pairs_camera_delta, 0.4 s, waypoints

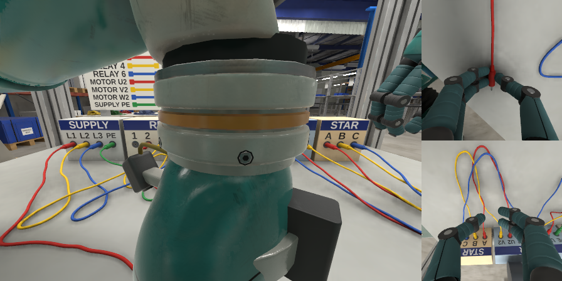R 311 -27 243, 0 88 47, -100 -1 0, 22, tips 0 -20 146, 12 19 147, -12 19 147. L 8 145 106, 0 97 25, 58 -20 79, 8, tips 0 13 145, 12 -12 146, -12 -11 146. Base. Head 0 15. Camera 184, 0 -97 -26

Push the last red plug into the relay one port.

R: position x=+0 y=+0 z=+0 grip=+1 thumb thumb_x=+0 thumb_y=-1 thumb_z=+0 index index_x=+0 index_y=+0 index_z=+0 middle middle_x=+0 middle_y=+0 middle_z=+0 | L: position x=-3 y=-20 z=-1 rotation rx=-0.1 ry=-1.0 rz=-0.2 grip=-8 thumb thumb_x=+0 thumb_y=-10 thumb_z=-4 index index_x=+0 index_y=+8 index_z=-3 middle middle_x=+0 middle_y=+7 middle_z=-3
